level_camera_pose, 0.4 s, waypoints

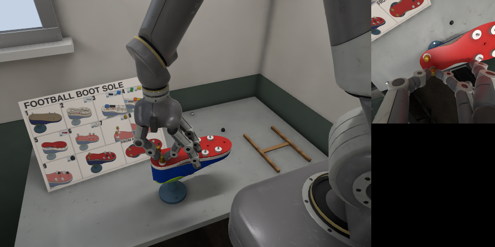R -72 458 494, 0 100 0, 100 0 -6, 6, tips 0 -16 175, 30 95 176, 0 13 178, -30 94 176. Base. Camera 656, -1 59 81, 100 2 0
R482615373500600500600500494006t500500500i500500500m500500500r500500500 B500500500

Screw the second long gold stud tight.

R482615373500600500568500427000t500508497m500487494
